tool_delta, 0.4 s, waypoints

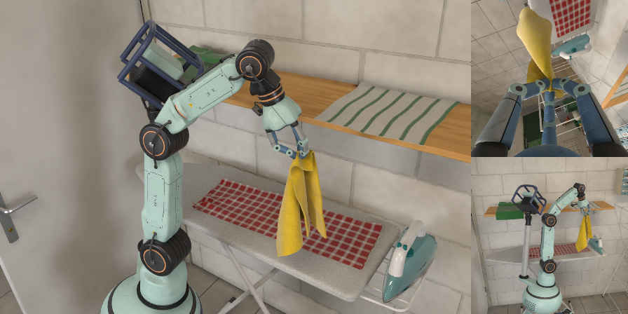R 113 535 917, 36 93 -5, 93 -36 12, 4, tips 0 -7 147, 8 7 147, -10 6 147. Camera 1866, -4 50 86, 100 7 0

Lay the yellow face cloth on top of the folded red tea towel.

R503486531500500501540t500533475i465477463m539477462
